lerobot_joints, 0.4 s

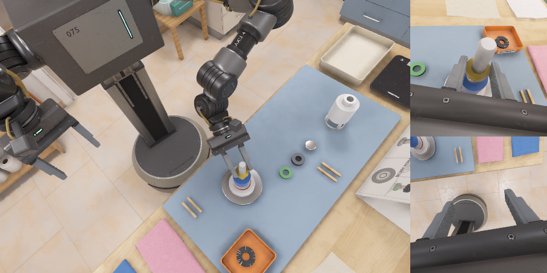R joints 144 30 -114 115 -69 30 -21, 486 -198 402, 25 7 -96, 26 -97 0, 80. L joints 97 23 -114 109 -46 -54 -26, 653 108 168, 83 -14 -54, -17 -98 0, 36. Torso joints 800. Base. Camera 831 -43 840, -44 17 -88, 57 81 -12
{"right_j1.pos": 144.3, "right_j2.pos": 30.0, "right_j3.pos": -113.8, "right_j4.pos": 114.6, "right_j5.pos": -68.9, "right_j6.pos": 30.0, "right_j7.pos": -20.5, "right_grip.pos": 73, "left_j1.pos": 97.3, "left_j2.pos": 22.5, "left_j3.pos": -113.5, "left_j4.pos": 109.0, "left_j5.pos": -46.5, "left_j6.pos": -54.5, "left_j7.pos": -26.4, "left_grip.pos": 33, "t1.pos": 800.4, "forward.pos": 0.0, "left.pos": 0.0, "turn_left.pos": 0.0}

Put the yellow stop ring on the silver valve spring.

{"right_j1.pos": 144.3, "right_j2.pos": 30.0, "right_j3.pos": -113.8, "right_j4.pos": 114.6, "right_j5.pos": -68.9, "right_j6.pos": 30.0, "right_j7.pos": -20.5, "right_grip.pos": 73, "left_j1.pos": 96.9, "left_j2.pos": 22.6, "left_j3.pos": -113.8, "left_j4.pos": 108.8, "left_j5.pos": -45.7, "left_j6.pos": -54.7, "left_j7.pos": -27.1, "left_grip.pos": 28, "t1.pos": 800.4, "forward.pos": 0.2, "left.pos": 0.0, "turn_left.pos": 0.0}
